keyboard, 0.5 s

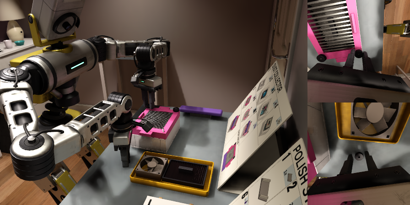R -122 536 707, -1 100 0, -1 0 -100, 36. L -44 452 945, 0 100 0, -74 0 67, 23. Base. Camera 1351, -2 43 90, 100 6 0

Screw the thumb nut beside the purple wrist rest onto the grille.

L> e43 x5
